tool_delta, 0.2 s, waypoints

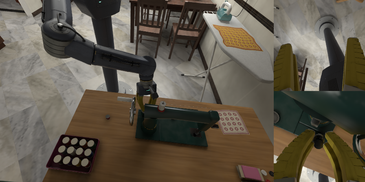R 81 598 362, 9 93 -36, -97 0 -24, 22. L -12 205 769, 0 100 0, -94 0 -35, 110. Camera 698, 4 78 63, 100 -5 0

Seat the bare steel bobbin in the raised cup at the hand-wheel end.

R495501514500500500494 L500500500500500500501
